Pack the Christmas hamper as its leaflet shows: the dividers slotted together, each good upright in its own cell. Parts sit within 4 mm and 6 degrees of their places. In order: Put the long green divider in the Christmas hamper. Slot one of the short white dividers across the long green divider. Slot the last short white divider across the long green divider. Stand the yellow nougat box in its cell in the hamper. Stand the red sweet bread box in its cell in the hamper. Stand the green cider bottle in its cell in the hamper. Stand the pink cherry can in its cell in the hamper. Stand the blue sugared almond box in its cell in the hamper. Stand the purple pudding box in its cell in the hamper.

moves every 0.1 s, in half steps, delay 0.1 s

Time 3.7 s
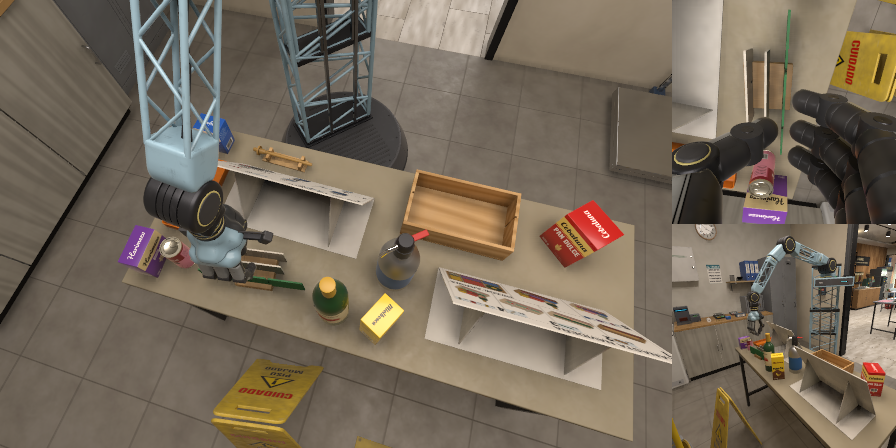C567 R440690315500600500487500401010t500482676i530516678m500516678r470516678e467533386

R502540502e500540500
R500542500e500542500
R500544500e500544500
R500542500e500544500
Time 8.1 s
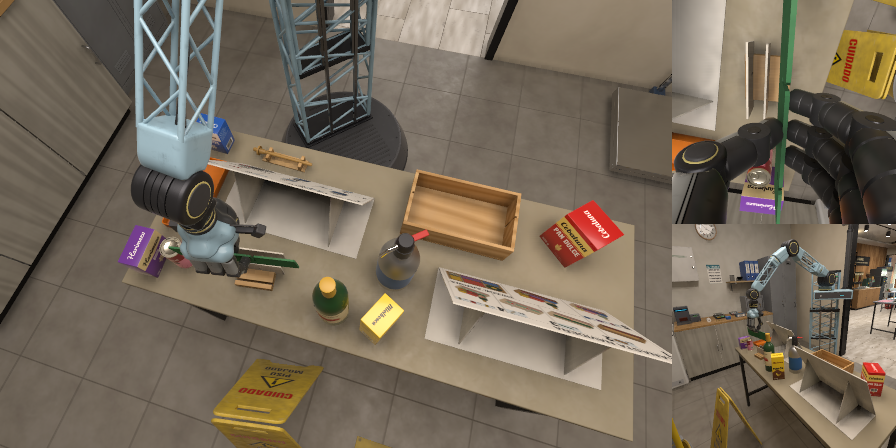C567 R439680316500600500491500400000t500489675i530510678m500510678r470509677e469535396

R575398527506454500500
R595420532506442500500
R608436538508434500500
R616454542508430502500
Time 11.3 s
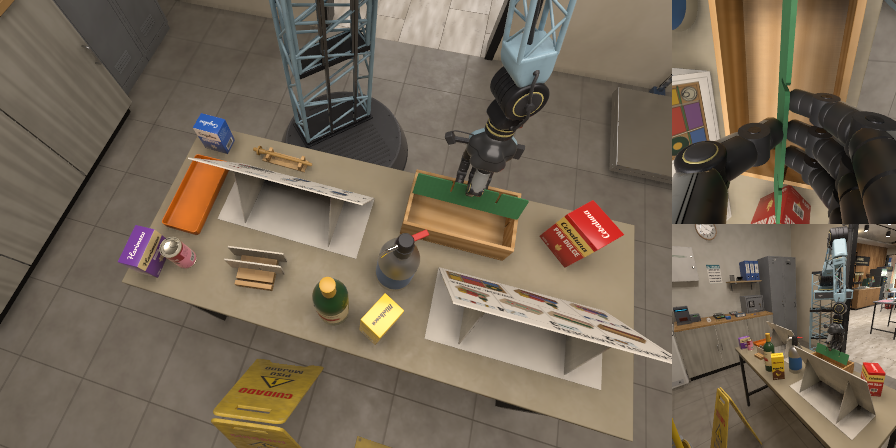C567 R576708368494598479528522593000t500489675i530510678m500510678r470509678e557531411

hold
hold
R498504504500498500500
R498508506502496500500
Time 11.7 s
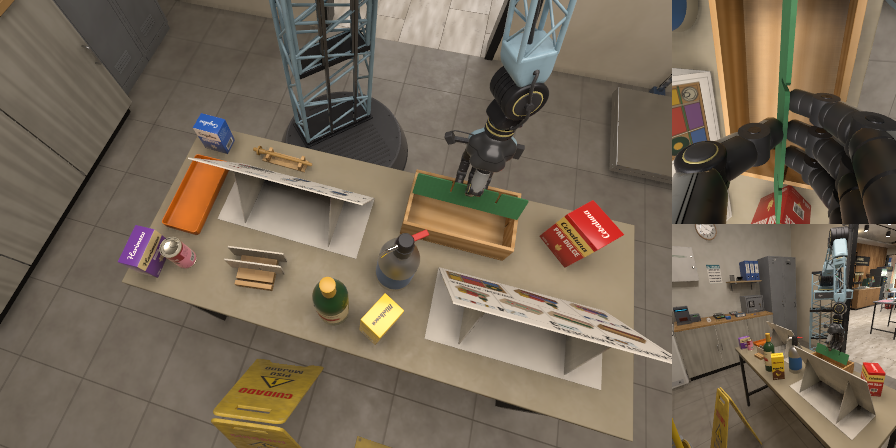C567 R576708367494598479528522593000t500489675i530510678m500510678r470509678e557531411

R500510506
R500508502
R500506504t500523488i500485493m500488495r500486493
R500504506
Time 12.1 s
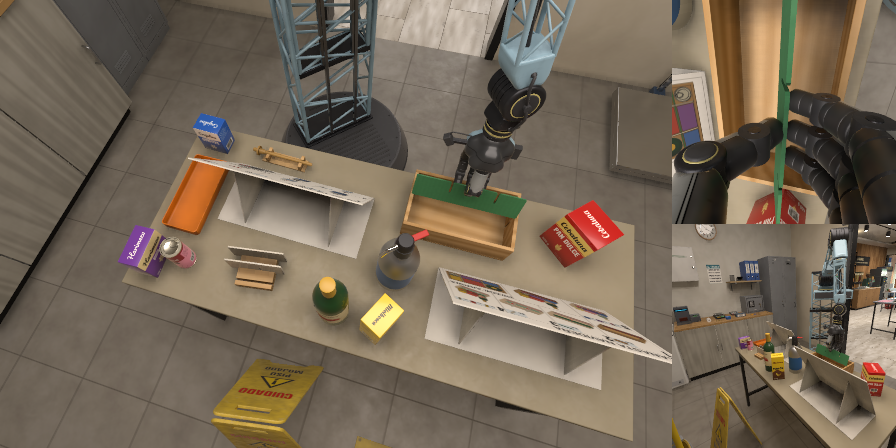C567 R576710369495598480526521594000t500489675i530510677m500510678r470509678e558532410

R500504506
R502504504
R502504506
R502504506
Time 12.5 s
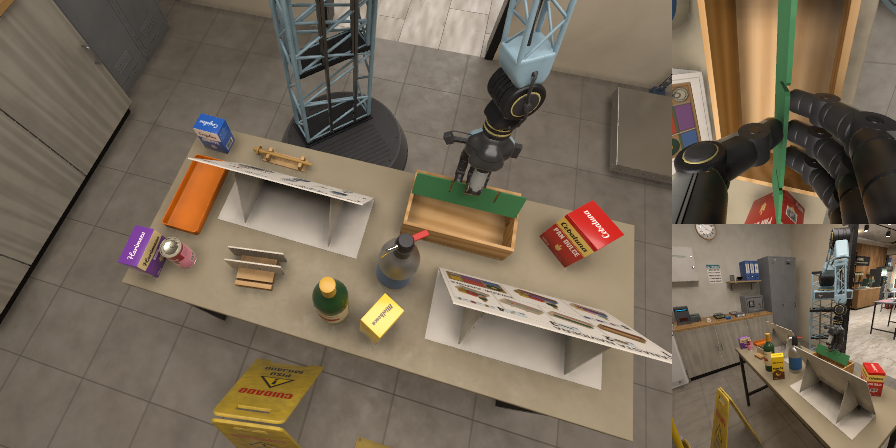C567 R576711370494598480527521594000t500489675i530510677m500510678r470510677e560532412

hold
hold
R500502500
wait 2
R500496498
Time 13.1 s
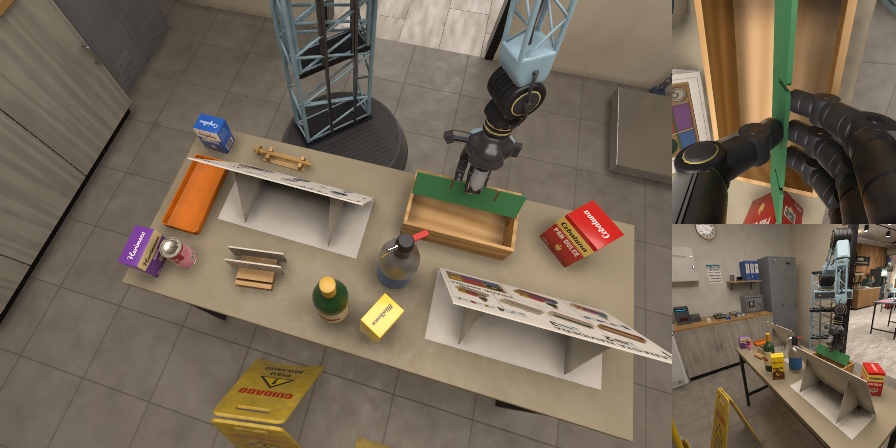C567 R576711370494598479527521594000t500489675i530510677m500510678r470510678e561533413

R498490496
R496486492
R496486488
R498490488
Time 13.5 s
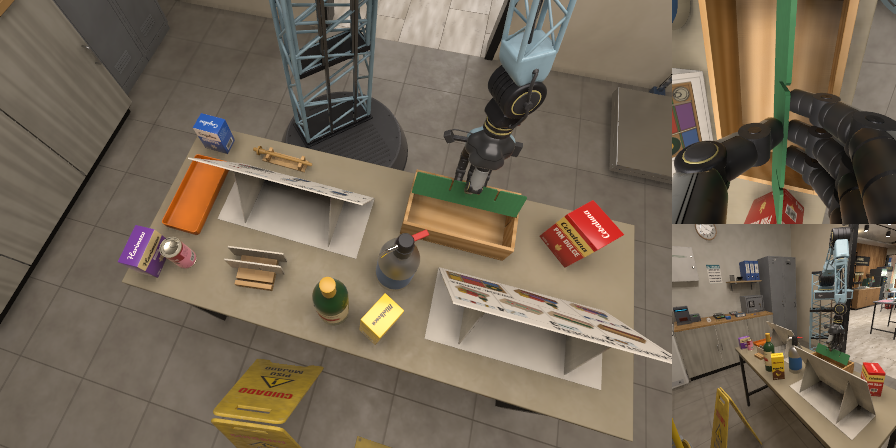C567 R576709369494598480527521594000t500489675i530510677m500510678r470510678e558531411

R498496492
R500500496
hold
hold
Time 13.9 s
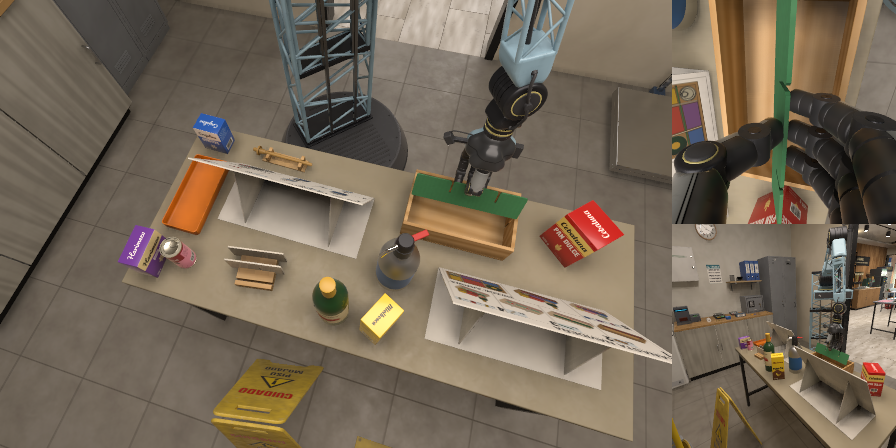C567 R575708368495598480527521594000t500489675i530510677m500510678r470510678e556531410

hold
R500480500500508500500
R500462498500520500500
R500462496500542500500
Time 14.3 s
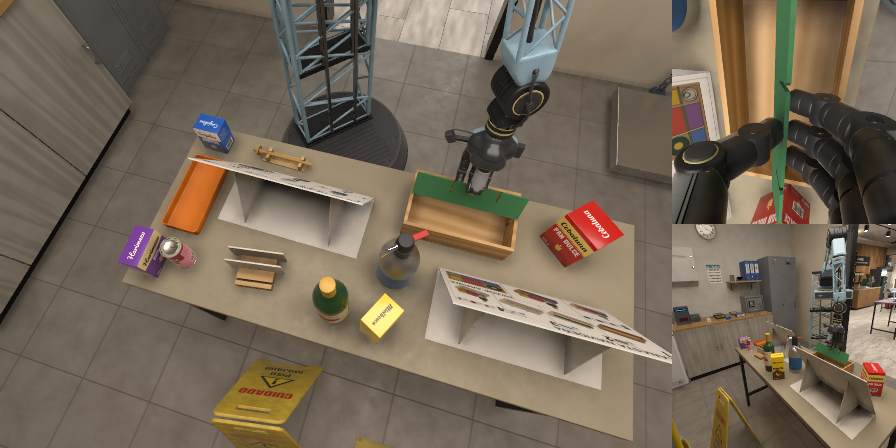C567 R576705368493598480533521592000t500489675i530510677m500510678r470510678e553528410

R502478496502560500500
R504490494502568500500
R502492494502570498500
R500494494502572498500
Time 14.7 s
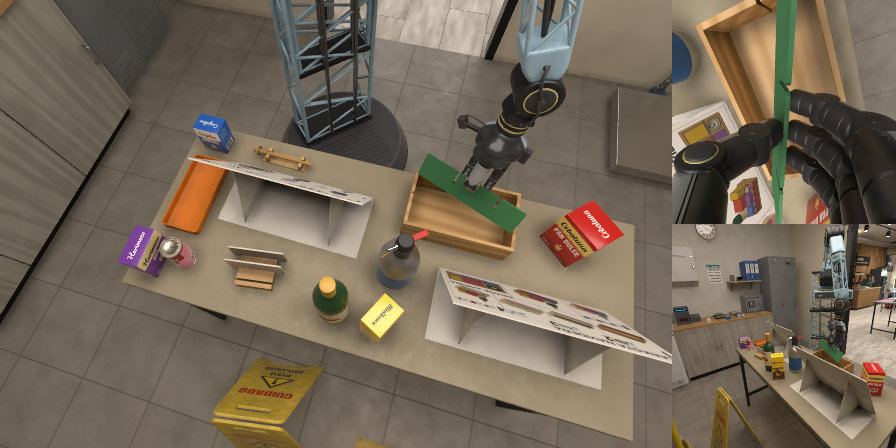C567 R576701367486598486571520568000t500489675i530510677m500510678r470510678e551528409

R500496492502572498500
R502498492502570500500
R502496492502570500500
R500496492500572498500t500522489r500484493
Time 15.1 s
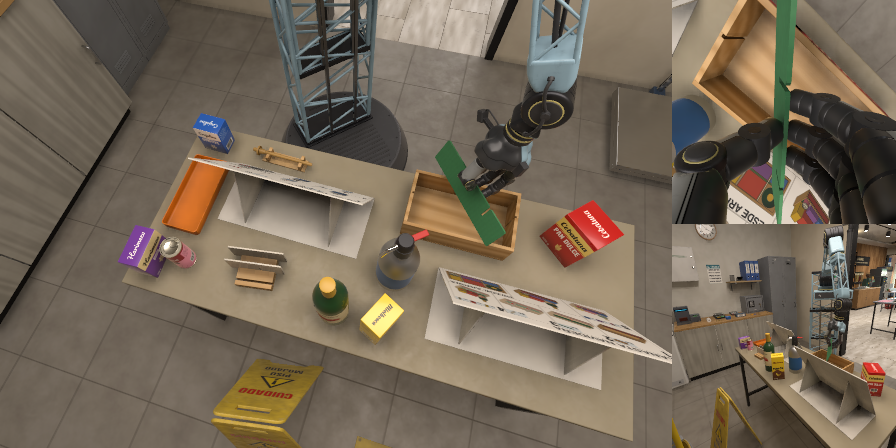C567 R576701365482598494593519530000t500489675i530510677m500510678r470510678e550530408

R500500492500572498500
R500500494500570498500
R498500492500570498500
R496500492500570498500
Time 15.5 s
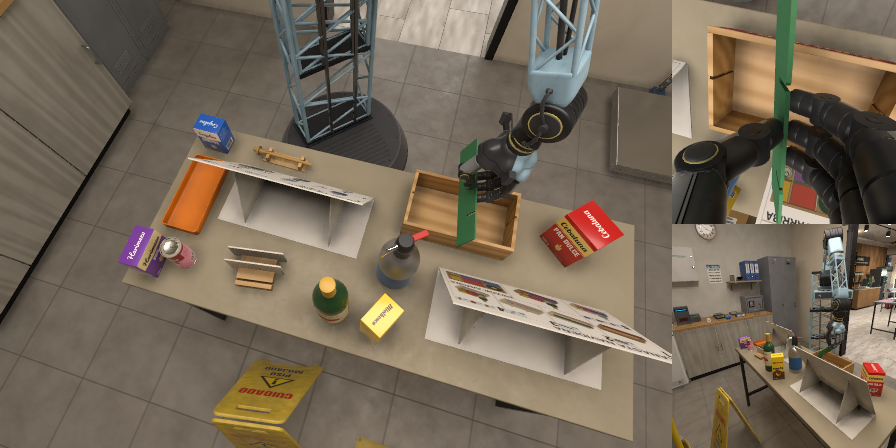C567 R576700364482598503596518479000t500489675i530510677m500510678r470510678e550532406

R498500492500572498500
R500500492500572498500
R498500492500570498500
R498502492500570498500
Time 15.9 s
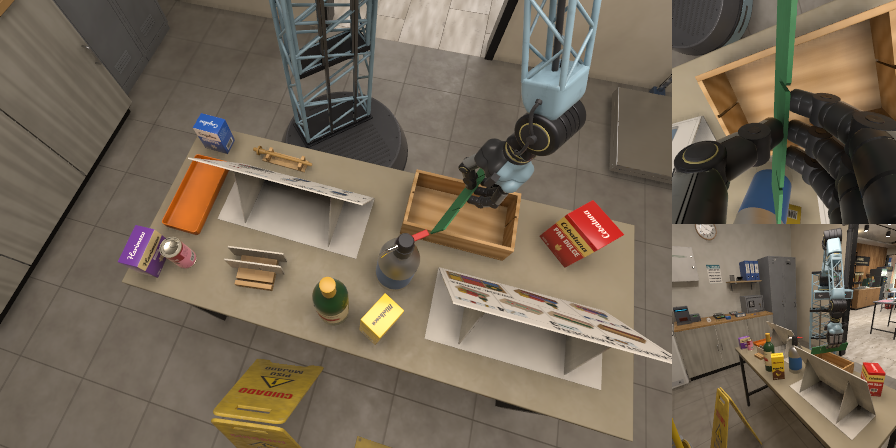C567 R576701363488599511573517434000t500489675i530510677m500510678r470510678e550533405

R498502494498570498500
R498504494498570498500
R498504496498570498500
R498506494498572498500
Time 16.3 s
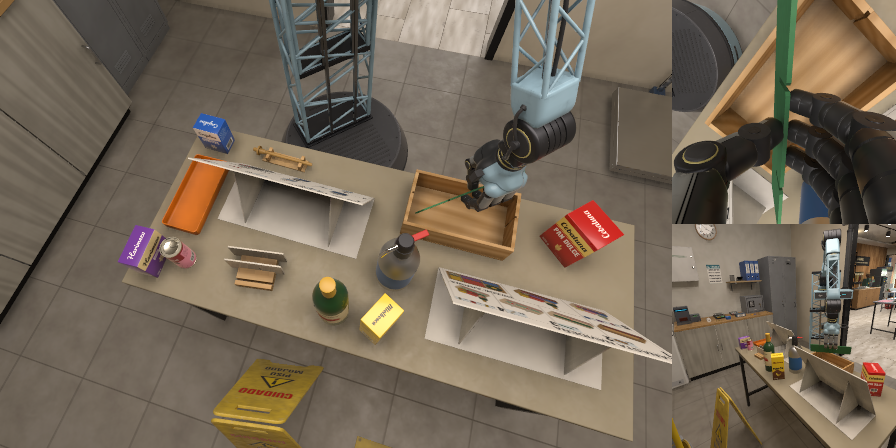C567 R575701362496599515525515404000t500489675i530510677m500510678r470510678e549534404

R498508494498570500500
R500512496498564500500
R500518496498554500500
R500526496500534498500
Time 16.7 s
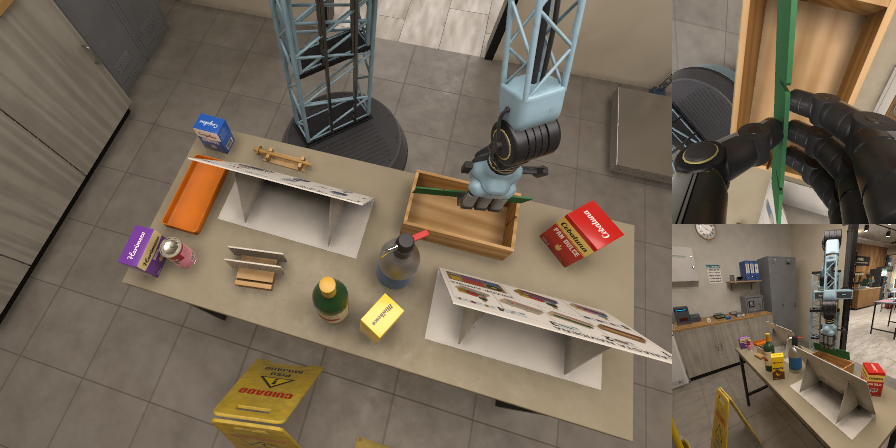C567 R575703361502599514483514402000t500489675i530510677m500510678r470510678e550534404

R500532498500516498500
R500524498
hold
hold
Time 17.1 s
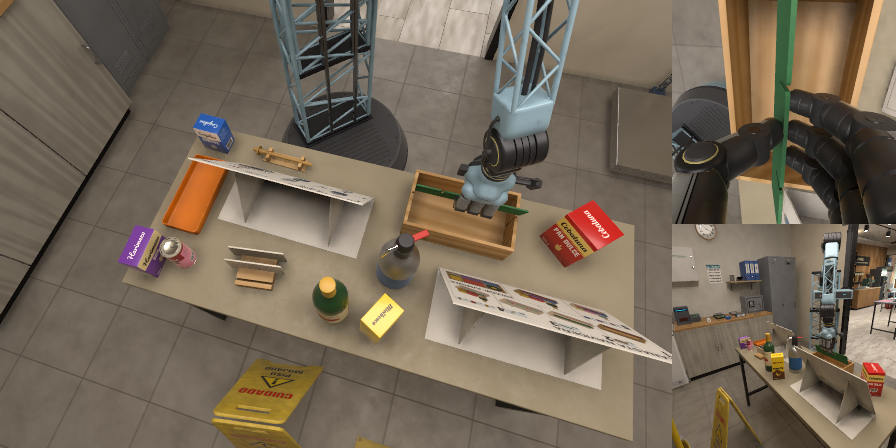C567 R576709360505599513472514405000t500489675i530510677m500510678r470510678e550538402

hold
R498502500500500502500
R496506498
R496508498502500502500
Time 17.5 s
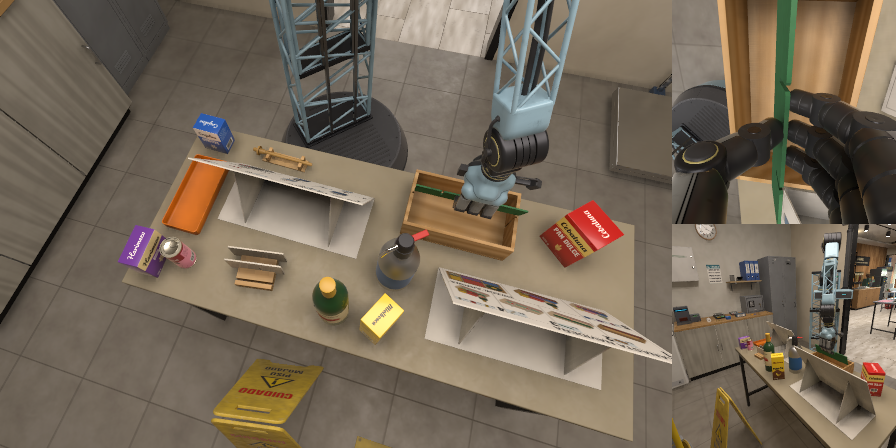C567 R575709360504599513472514405000t500489675i530510677m500510678r470510678e551539402

R498508496
R498506496
R500504496
R498502494
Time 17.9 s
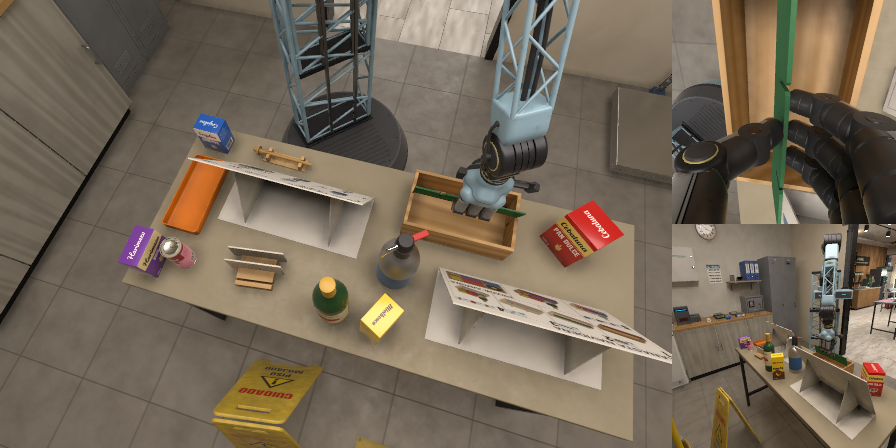C567 R575711359503599514472515405000t500489675i530510677m500510678r470510678e551541401

R498502494
R498502494
R498502494t500521489r500483491
hold
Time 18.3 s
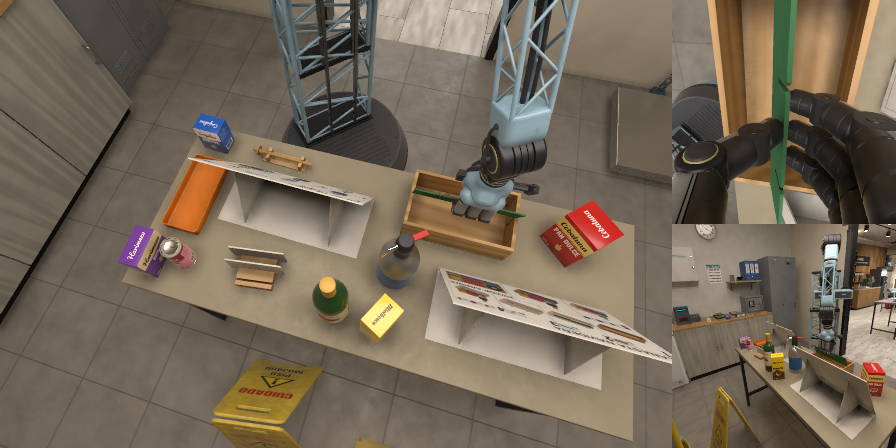C567 R574711358503599514472515405000t500489675i530510677m500510678r470510678e551542401

hold
hold
R500502506492500502500
R503502514482500505500
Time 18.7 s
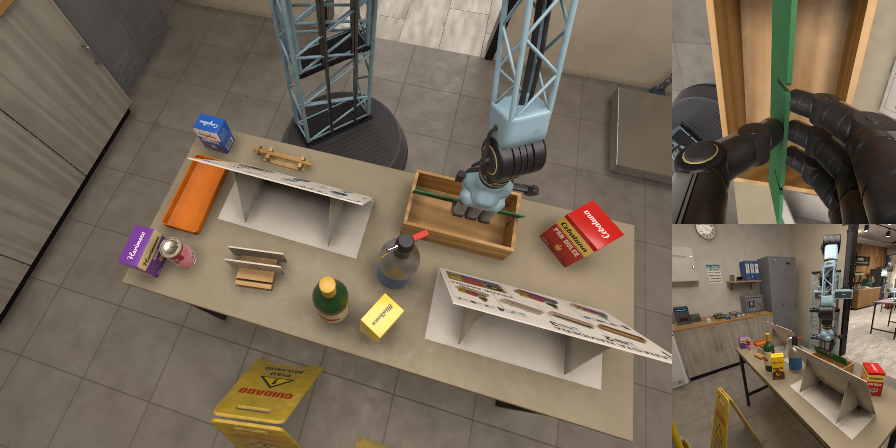C567 R574711358503599513472513405000t500489675i530510677m500510678r470510678e551541401

R505500522474500507500
R507502526470500509500
R509506524468500511500
R509510524470500509500
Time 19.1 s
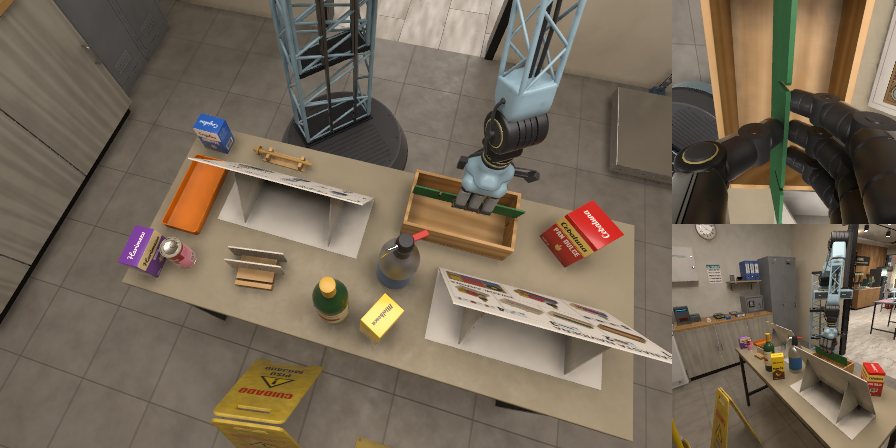C567 R575712362498600494472493404000t500489675i530510677m500510678r470510677e564537412

R505518518480500507500
R500526510490500504500
R500534502496500502500
R500540502
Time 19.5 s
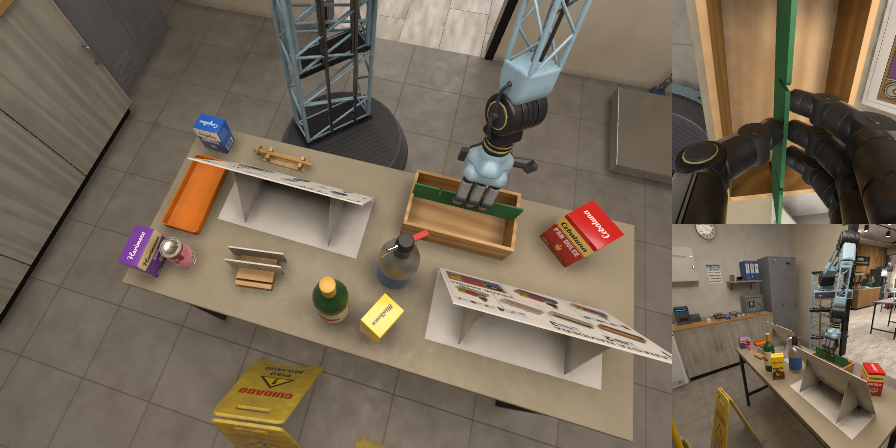C567 R576716364495599484473484405000t500489675i530510677m500510678r470510677e572539417

R500542500
R500542500
R500536500
R500528500
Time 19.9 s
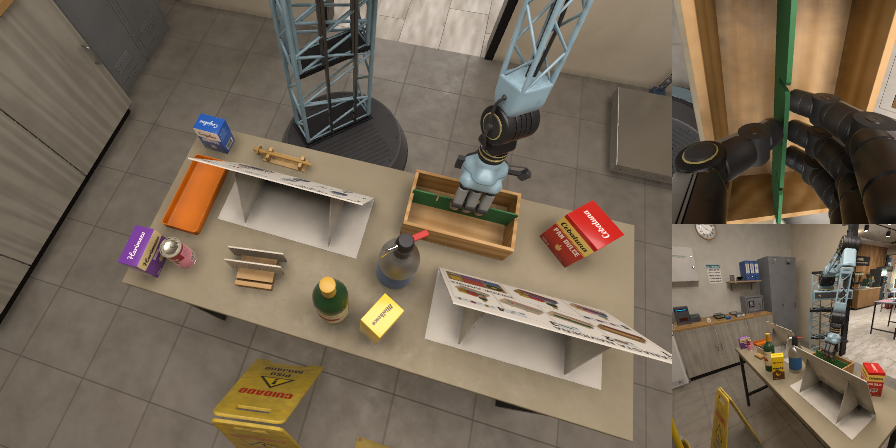C567 R576724365495599484473483405000t500489675i530510677m500510678r470509677e574546414

R498518500
R498514500
hold
hold
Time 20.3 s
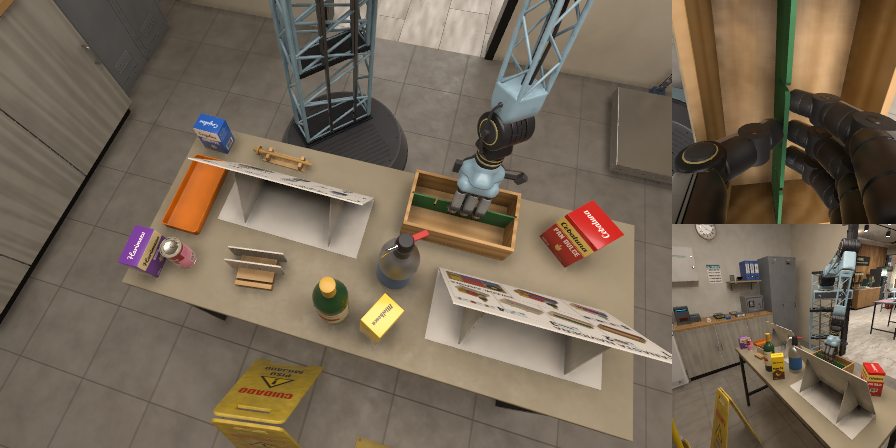C567 R576728364495599484473483405000t500489675i530510677m500510678r470509677e575550413

R500502500
hold
Rt500516493i500488495m500491496r500488494
R500502500t500505498i500496498m500497499r500496498
Rt500499500i500501500m500501500r500501500
hold
Rt500499500i500501500m500501500
Rr500501500
R500500502t500497500i500503500m500503500r500503500
R500498500t500493500i500506500m500506500r500507500
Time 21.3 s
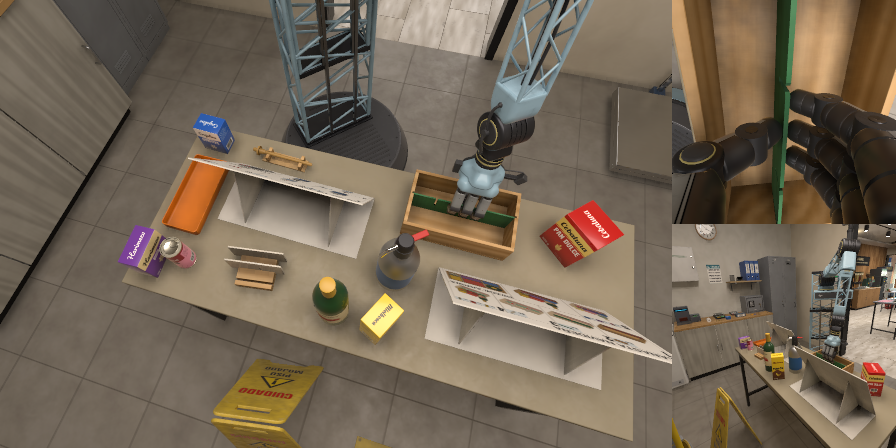C567 R576728364495599484473483405002t500486675i530512678m500512678r470512678e575550412

R500496500t500492500m500506500r500506500
R500494500t500495500
R498492500t500498501
R498482500
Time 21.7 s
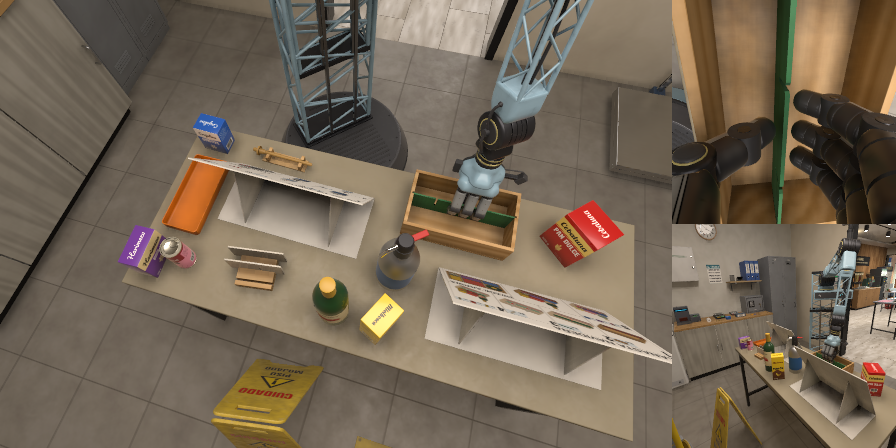C567 R576728365495599484473483405015t500479675i530517678m500518678r470518678e575549413

R500466500i500501500
R500436498
R500408496
R492384494
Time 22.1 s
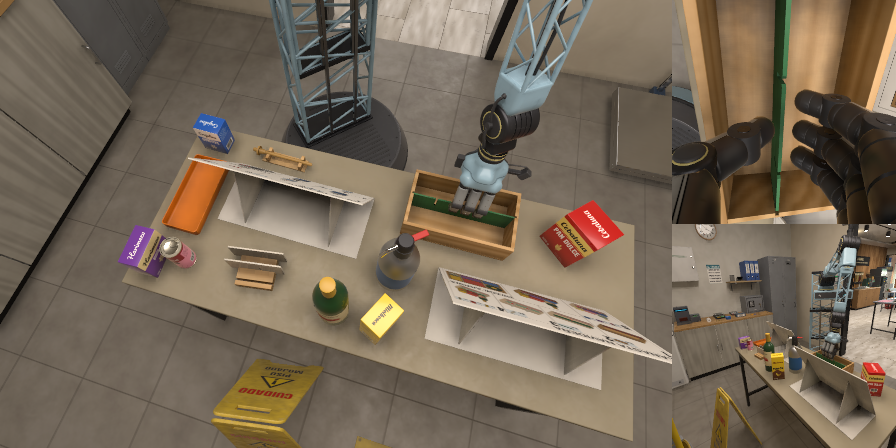C567 R576721364495599484473483405016t500479676i530518678m500518678r470518678e574543415

R482372493
R462372489
R441380486502498500500
R417394481504496500500
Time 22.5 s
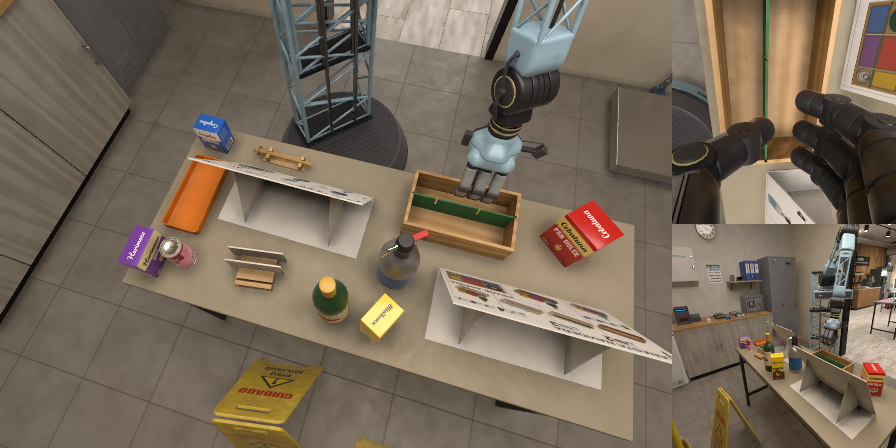C567 R572695363495598483473483405016t500479676i530518678m500518678r470518678e566523424

R399410478
R385430476504498500500
R379446475504496500500
R373462471504496500500
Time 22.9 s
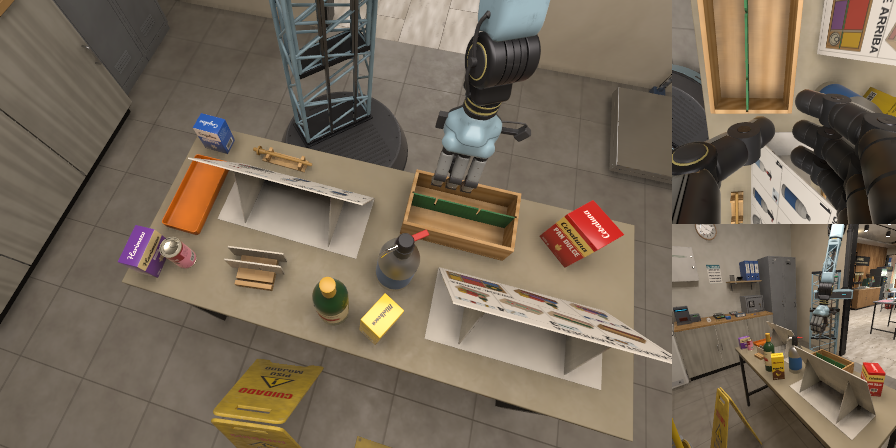C567 R553676359496599485475484404016t500479676i530518678m500518678r470518678e547507426

R371472471504496500500
R371482471504496500500
R371488473
R371490469502496500500
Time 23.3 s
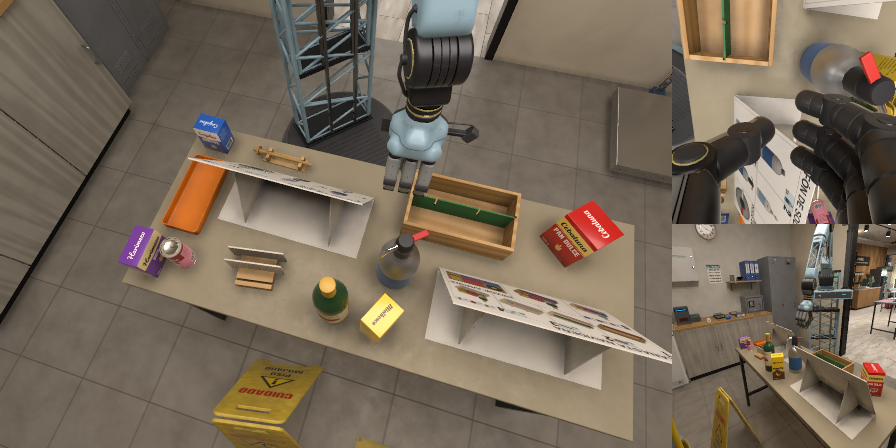C567 R526670353497599487478487403016t500479676i530518678m500518678r470518678e526502422

R369492467504496500500
R369494467504496500500
R367494469502496500500
R367498469502496498500
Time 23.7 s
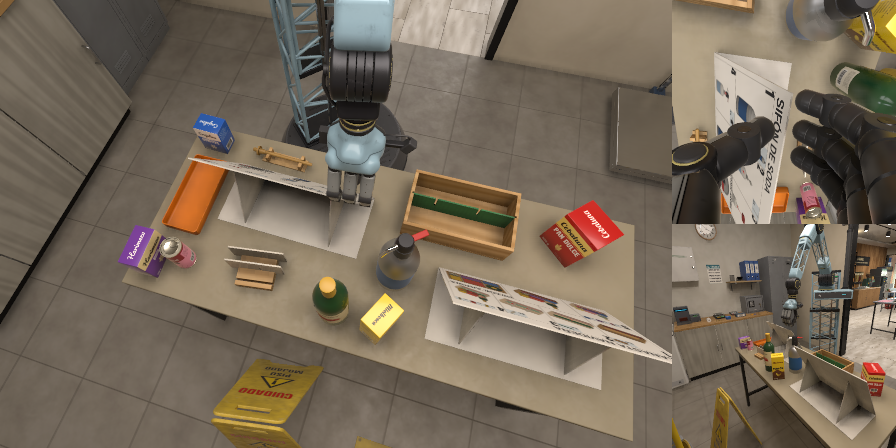C567 R499668346497599489481489402016t500479676i530518678m500518678r470518678e506502417

R363504469502496498500
R363518467504496500500
R367532467
R381554468502498500500
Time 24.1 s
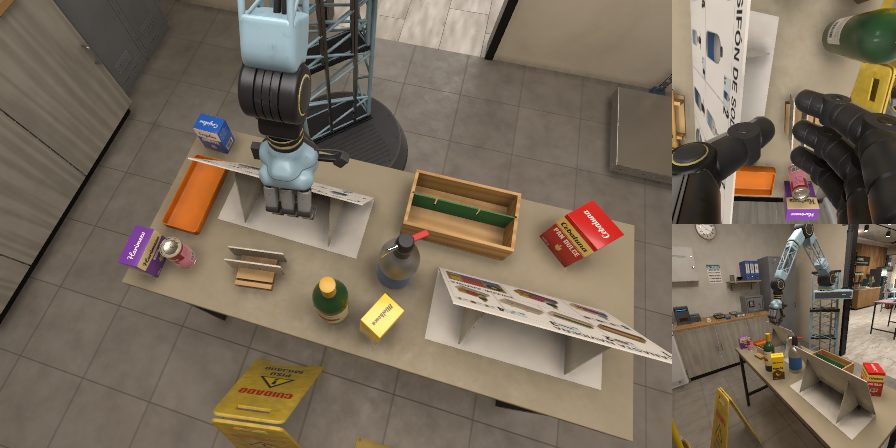C567 R470669340499600492484491402016t500479676i530518678m500518678r470518678e487507413

R391574472502496500500
R411598477
R435616486
R462626495498498500500
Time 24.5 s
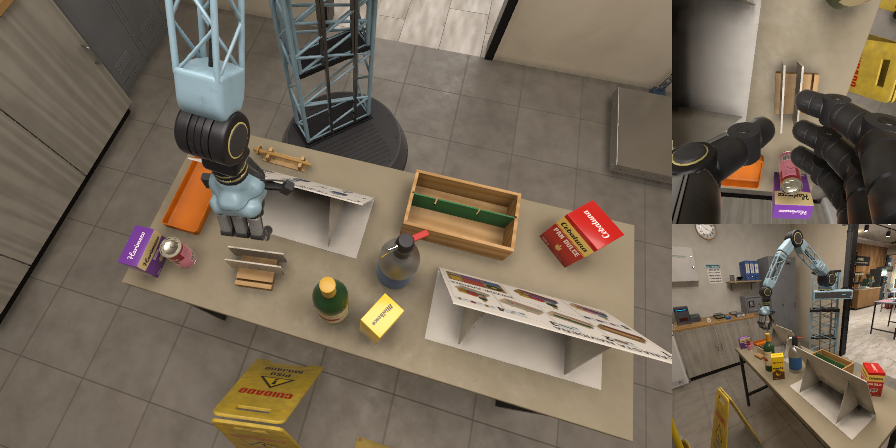C567 R446687334499600494486494401016t500479676i530518678m500518678r470518678e468527401

R480626501
R492606502
R500580502
R502544502
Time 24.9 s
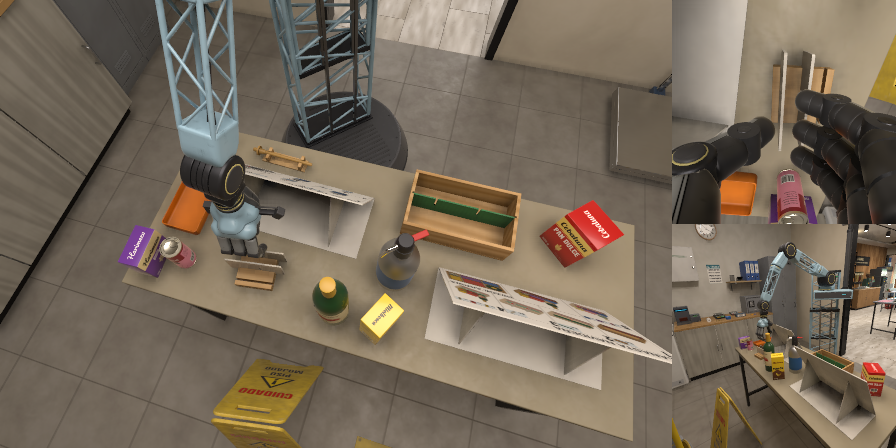C567 R441709333500600494487494401016t500479676i530518678m500518678r470518678e462541395

hold
R502502500
hold
R502500500
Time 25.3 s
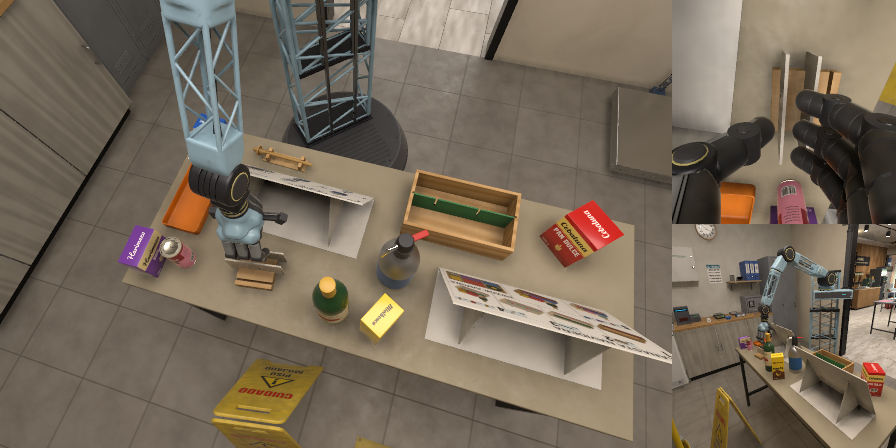C567 R441714334499600493487493401016t500479676i530518678m500518678r470518678e462545393

hold
R492502500t500503500i500498500m500498500r500498500
R474514503t500504499i500499500r500499500
R456526504t500501500i500500501m500499500r500500501
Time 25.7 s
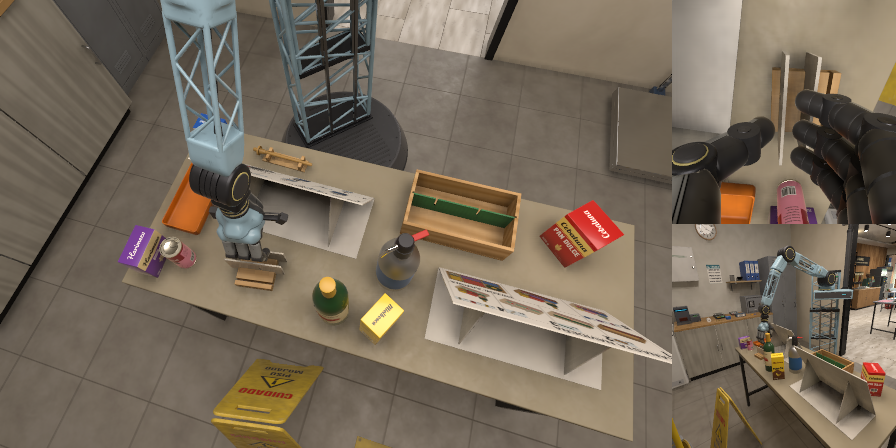C567 R441715334499600493487493401015t500480676i530518678m500518678r470518678e461545393

R442534502500502500500t500501499i500500501r500501500
R448538502t500506498i500497499m500496499r500497499
R472536503t500501500i500498499m500499500r500498500
R494534502t500499501i500499500
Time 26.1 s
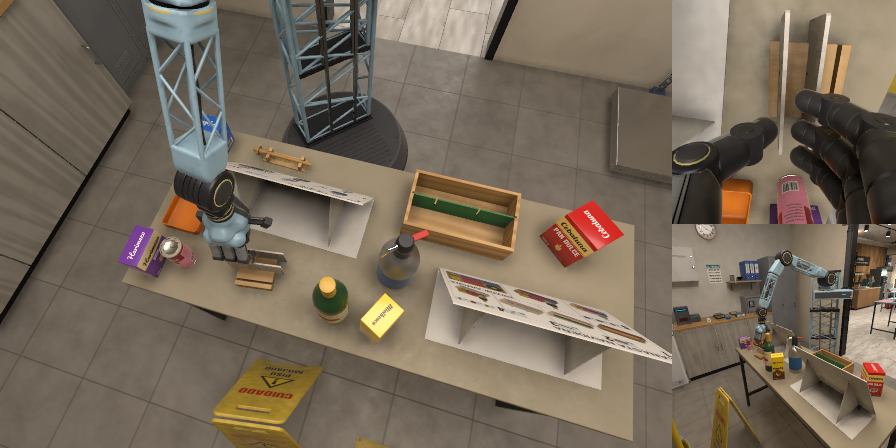C567 R430722334499600493486493401008t500484675i530516678m500515678r470517677e453554393

R502530500
R502524500
R500512500
hold
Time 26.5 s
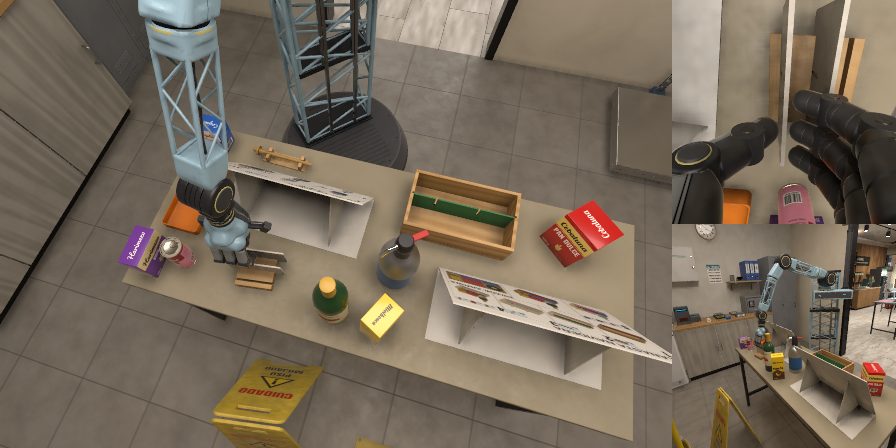C567 R430728334499600493486493401010t500482676i530516678m500515678r470516678e453558392

hold
hold
Rt500503500i500497500m500497500r500497500
R502500500t500505500i500495500m500495500r500495500
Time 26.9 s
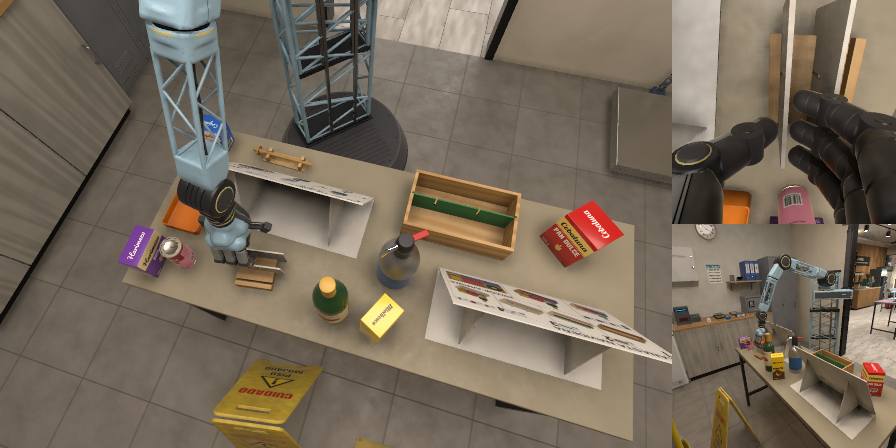C567 R430728334499600493486493401009t500482676i530516678m500515678r470515678e453558392

Rt500505500i500495500m500495500r500495500
Rt500505500i500494500m500495500r500495500
Rt500502500i500494500m500495500r500495500
R500500500t500507496i500496498m500496498r500496498
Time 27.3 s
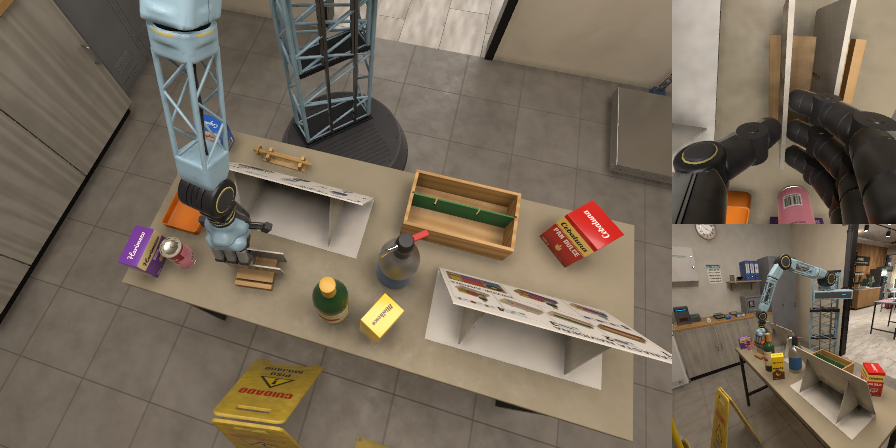C567 R430728334499600493486493401001t500486676i530511679m500511679r470511679e453558391

Rt500517491i500493496m500492496r500492496
Rt500526486i500489494m500488494r500488494
R500492500i500488494m500488494
R498476502m500487494
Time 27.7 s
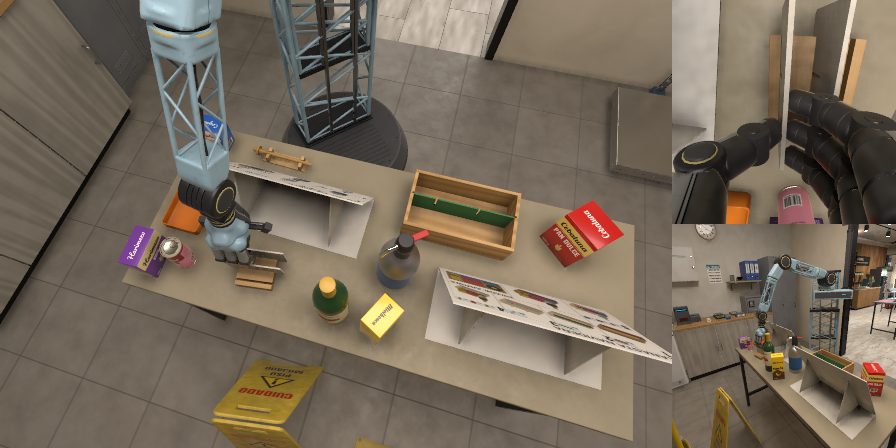C567 R430728334499600493486493401000t500488675i530509678m500509678r470509678e453558391

R498454500
R500428500
R502404500
R502382498
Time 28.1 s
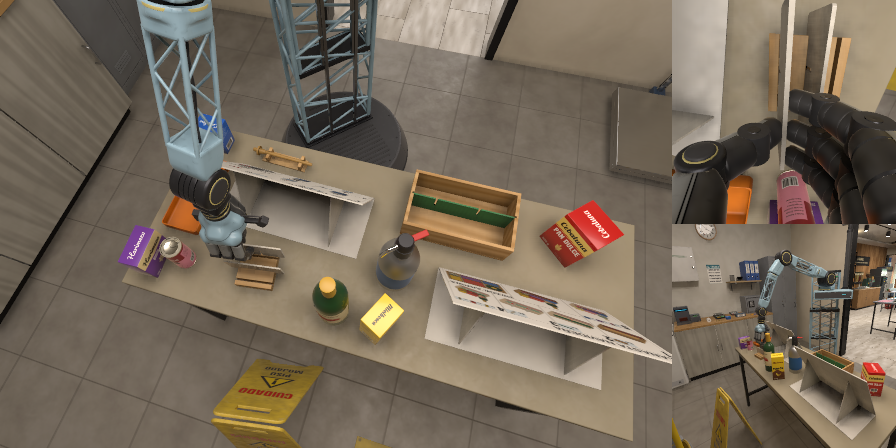C567 R430717334499600493486493401000t500488675i530509677m500509678r470509678e454551394

R502370500
R504364502
R512364506502496500500
R528368507502492500500
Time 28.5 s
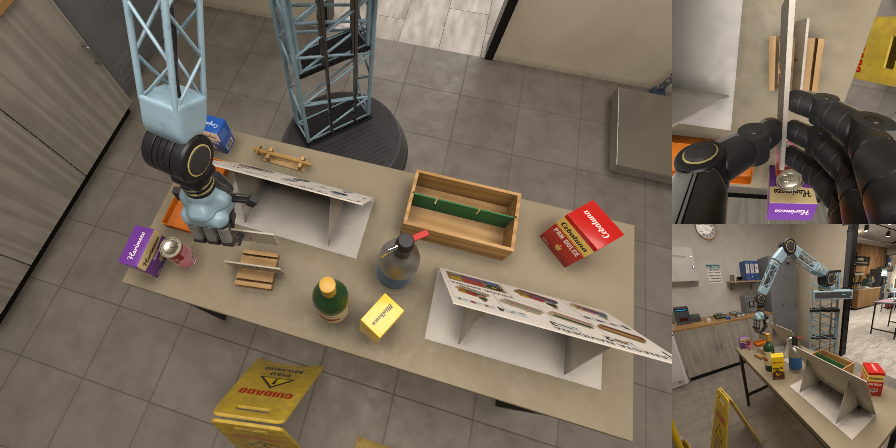C567 R431690334499600492486492401000t500488675i530509677m500509678r470509678e458531402

R546378506502488500500
R568392505502482500500
R590408507502474498500
R611428512502470498500
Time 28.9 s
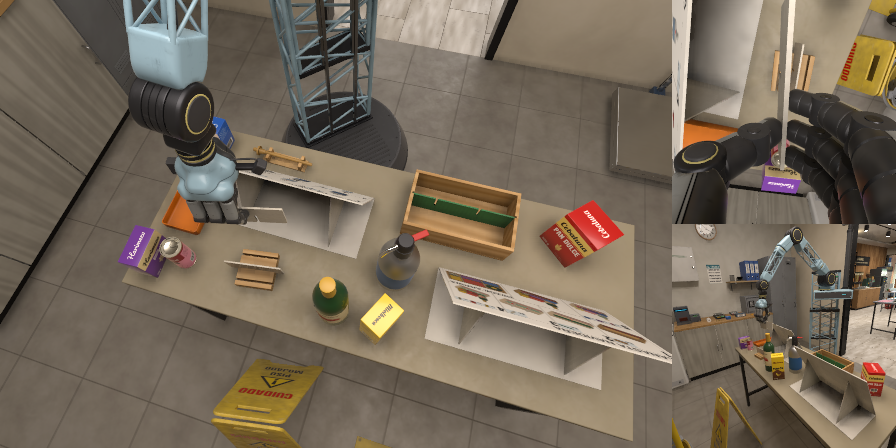C567 R444664336500600492500492400000t500488675i530509677m500509678r470509678e469509415

R623446515502468500500
R631466515500466500500
R635480513500464500500
R635492513502462498500
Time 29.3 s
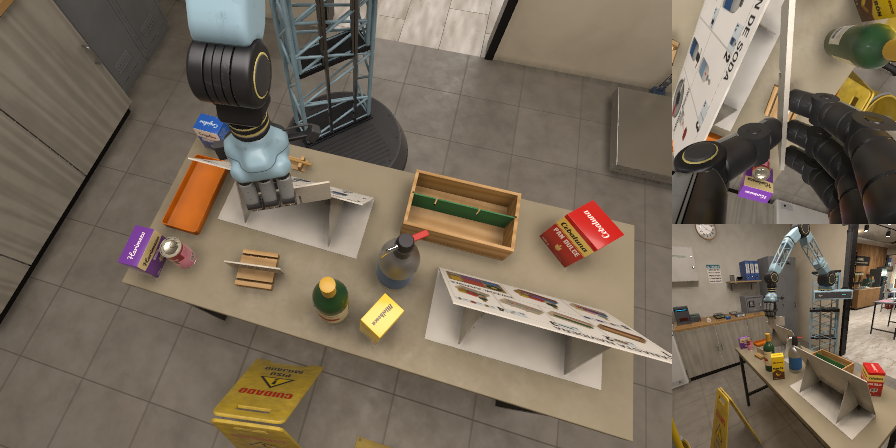C567 R467656339501600492521492403000t500488675i530509677m500509678r470509678e477501420

R637498511502462498500
R635500513500464500500
R637500515500464500500
R635502517500464498500
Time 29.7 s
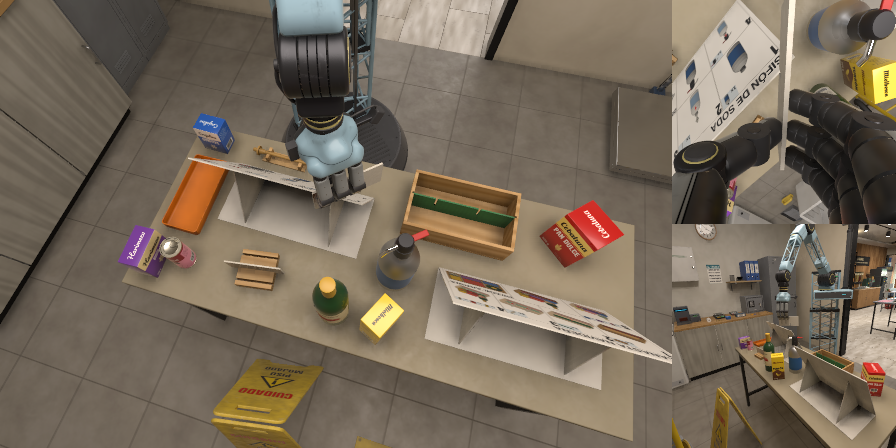C567 R495655341503600493546492412000t500488675i530509677m500509678r470509678e488498422

R635504517500464498500
R633504515500464498500
R635504513500464498500
R633508511500464498500
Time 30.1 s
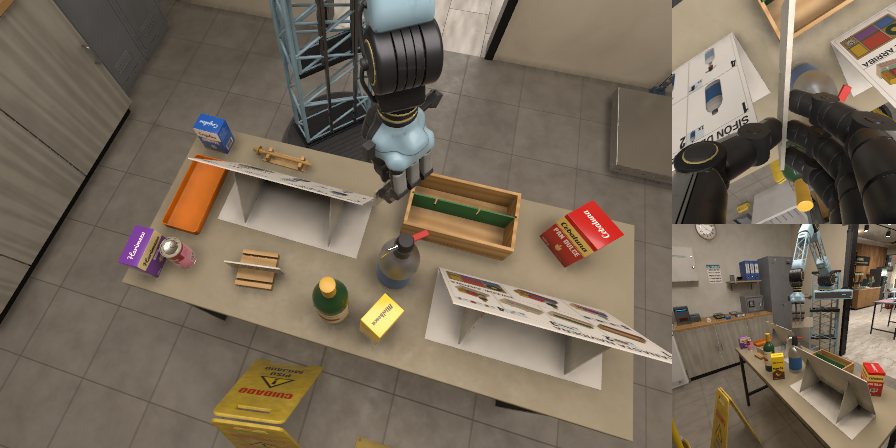C567 R524656344505600494567492427000t500488675i530509677m500509678r470509678e498498421

R633516513500464498500
R635524515500464498500
R635536517500464498500
R629550515498466498500r500487494
